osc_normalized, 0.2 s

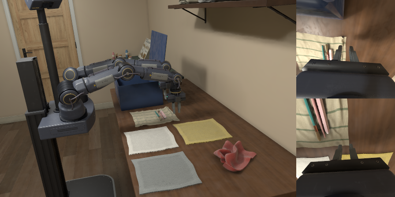R 690 -142 62, 0 0 -100, 100 0 0, 22. L 696 74 87, 1 0 -100, 100 0 1, 23. Base. Camera 247 -1635 711, 17 93 -33, 98 -20 -8

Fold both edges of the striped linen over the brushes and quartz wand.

[-0.001, 0.005, -0.022, 0.000, 0.000, 0.000, 0.60, -0.013, -0.012, -0.030, 0.000, 0.000, 0.000, 0.58, 0.000, 0.000, 0.000]
